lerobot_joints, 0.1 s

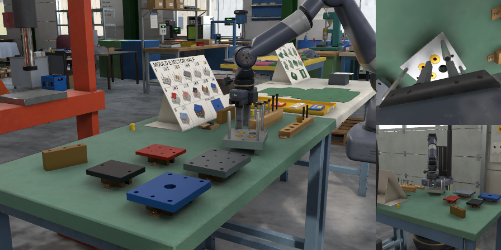R joints -34 44 77 0 59 39, 477 282 927, 0 0 -100, -10 -100 0, 35. Torso joints 513. Base. Camera -66 1542 1252, 50 -83 -23, -86 -51 -1
{"j1.pos": -33.9, "j2.pos": 43.9, "j3.pos": 77.4, "j4.pos": 0.2, "j5.pos": 58.7, "j6.pos": 39.3, "grip.pos": 32, "t1.pos": 513.4, "forward.pos": 0.0, "left.pos": 0.0, "turn_left.pos": 0.0}

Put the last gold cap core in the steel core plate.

{"j1.pos": -30.4, "j2.pos": 39.0, "j3.pos": 83.9, "j4.pos": 0.1, "j5.pos": 57.3, "j6.pos": 35.3, "grip.pos": 37, "t1.pos": 513.4, "forward.pos": 0.0, "left.pos": -0.1, "turn_left.pos": 0.0}
